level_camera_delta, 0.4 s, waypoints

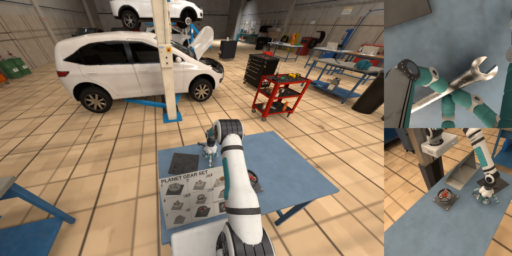R 152 868 691, 5 100 1, 98 -6 21, 11, tips 0 -14 132, 106 -35 135, 7 11 132, -7 11 132, -105 -34 135. Base. Camera 883, 0 63 78, 100 0 0

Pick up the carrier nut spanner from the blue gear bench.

R501498500500500500489t500508495i491503506m498495498r502495498l509503506 B500500500
